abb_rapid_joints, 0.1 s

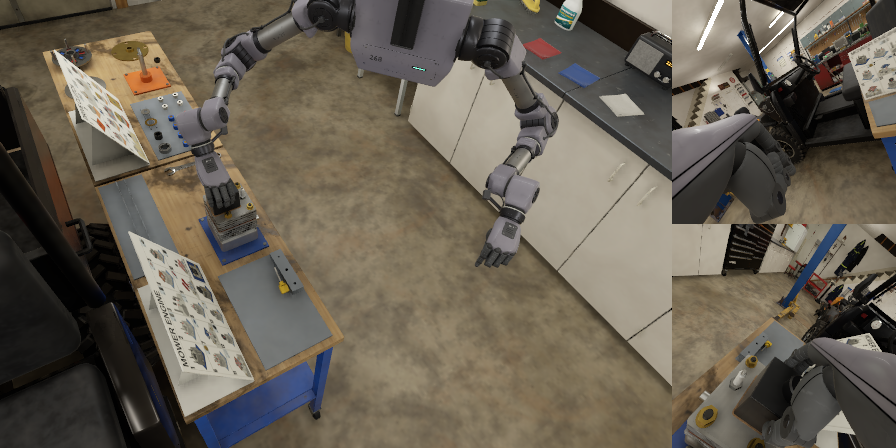R joints -9 52 109 74 -64 -39, 412 -403 203, -2 1 -100, 66 75 -1, 60, tips 15 9 124, 24 84 125, 5 83 125, -14 83 122, -35 80 109. L joints -25 41 123 23 -36 24, 435 358 246, 32 -14 -94, -94 9 -34, 0, tips 21 -44 80, 20 -47 125, 5 -44 74, -11 -40 66, -27 -37 60. Torso joints 644. Base. Camera 1231 87 1256, -61 -10 -78, -28 96 9
T_ROB_R: MoveAbsJ [-8.5,51.9,108.6,74.5,-64.1,-38.7], vmax, fine, tool0;
T_ROB_R: g_MoveTo 59.8;
T_ROB_R: Set_thumb [14.9,8.7,124.0];
T_ROB_R: Set_index [23.8,83.7,125.2];
T_ROB_R: Set_middle [5.0,83.4,125.2];
T_ROB_R: Set_ring [-14.0,83.1,121.7];
T_ROB_R: Set_little [-34.9,79.5,109.0];
T_ROB_L: MoveAbsJ [-24.5,41.3,123.5,23.1,-35.9,23.7], vmax, fine, tool0;
T_ROB_L: g_MoveTo 0.0;
T_ROB_L: Set_thumb [21.1,-44.3,80.3];
T_ROB_L: Set_index [20.4,-47.4,124.6];
T_ROB_L: Set_middle [5.0,-43.5,74.1];
T_ROB_L: Set_ring [-11.3,-40.2,66.1];
T_ROB_L: Set_little [-26.9,-37.2,59.9];
Set_torso [644.4];
Set_base [0.0,0.0,0.0];

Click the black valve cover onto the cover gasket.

T_ROB_R: MoveAbsJ [-8.7,52.1,108.6,74.7,-63.9,-38.7], vmax, fine, tool0;
T_ROB_R: g_MoveTo 44.5;
T_ROB_R: Set_thumb [14.0,20.7,124.0];
T_ROB_R: Set_index [24.8,79.6,125.2];
T_ROB_R: Set_middle [6.0,80.2,125.1];
T_ROB_R: Set_ring [-14.1,82.1,121.6];
T_ROB_R: Set_little [-35.9,77.6,109.0];
T_ROB_L: MoveAbsJ [-24.6,41.5,123.5,23.0,-35.8,23.8], vmax, fine, tool0;
T_ROB_L: Set_thumb [21.1,-44.8,80.7];
T_ROB_L: Set_index [20.5,-47.3,125.0];
T_ROB_L: Set_middle [5.0,-43.5,74.0];
T_ROB_L: Set_ring [-11.3,-40.2,66.0];
T_ROB_L: Set_little [-27.0,-37.2,59.8];
Set_base [0.0,-0.2,0.0];
